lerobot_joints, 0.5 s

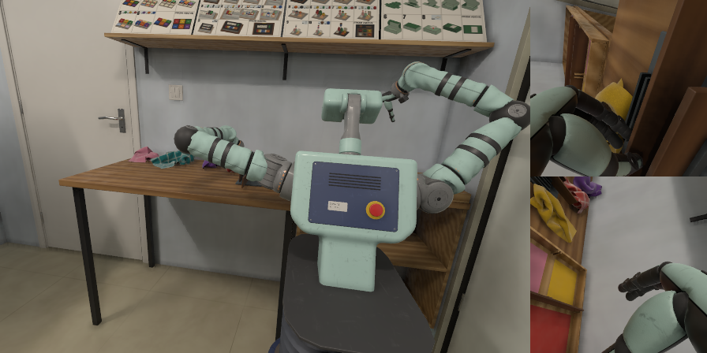R joints 26 137 53 106 146 -76 21, 456 -152 1134, 46 -16 -87, 57 81 15, 81, tips 13 -10 103, 18 89 104, 3 90 105. L joints 113 119 -89 111 157 -60 -83, 533 380 858, 53 1 -85, -2 100 0, 16, tips 12 -25 105, 18 -54 106, 3 -54 105. Torso joints 54. Base. Camera -661 153 1158, 96 12 -27, 14 -99 6
{"right_j1.pos": 25.8, "right_j2.pos": 137.5, "right_j3.pos": 53.2, "right_j4.pos": 106.5, "right_j5.pos": 146.4, "right_j6.pos": -76.4, "right_j7.pos": 21.0, "right_grip.pos": 100, "right_thumb_x.pos": 12.6, "right_thumb_y.pos": -10.3, "right_thumb_z.pos": 103.3, "right_index_x.pos": 17.8, "right_index_y.pos": 89.0, "right_index_z.pos": 104.3, "right_middle_x.pos": 3.4, "right_middle_y.pos": 89.5, "right_middle_z.pos": 105.3, "left_j1.pos": 112.6, "left_j2.pos": 119.4, "left_j3.pos": -88.9, "left_j4.pos": 111.1, "left_j5.pos": 157.3, "left_j6.pos": -59.7, "left_j7.pos": -83.0, "left_grip.pos": 19, "left_thumb_x.pos": 12.5, "left_thumb_y.pos": -25.4, "left_thumb_z.pos": 104.6, "left_index_x.pos": 18.1, "left_index_y.pos": -53.7, "left_index_z.pos": 105.8, "left_middle_x.pos": 3.4, "left_middle_y.pos": -53.6, "left_middle_z.pos": 105.5, "t1.pos": 54.2, "forward.pos": 0.0, "left.pos": 0.0, "turn_left.pos": 0.0}

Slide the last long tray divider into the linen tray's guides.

{"right_j1.pos": 25.8, "right_j2.pos": 137.5, "right_j3.pos": 53.2, "right_j4.pos": 106.5, "right_j5.pos": 146.4, "right_j6.pos": -76.4, "right_j7.pos": 21.0, "right_grip.pos": 100, "right_thumb_x.pos": 12.6, "right_thumb_y.pos": -10.2, "right_thumb_z.pos": 103.3, "right_index_x.pos": 17.8, "right_index_y.pos": 89.0, "right_index_z.pos": 104.3, "right_middle_x.pos": 3.4, "right_middle_y.pos": 89.4, "right_middle_z.pos": 105.3, "left_j1.pos": 111.5, "left_j2.pos": 119.2, "left_j3.pos": -90.4, "left_j4.pos": 111.7, "left_j5.pos": 157.1, "left_j6.pos": -57.1, "left_j7.pos": -85.6, "left_grip.pos": 19, "left_thumb_x.pos": 12.6, "left_thumb_y.pos": -24.6, "left_thumb_z.pos": 104.7, "left_index_x.pos": 18.1, "left_index_y.pos": -53.7, "left_index_z.pos": 105.8, "left_middle_x.pos": 3.6, "left_middle_y.pos": -54.2, "left_middle_z.pos": 105.8, "t1.pos": 54.2, "forward.pos": 0.0, "left.pos": 0.0, "turn_left.pos": 0.0}
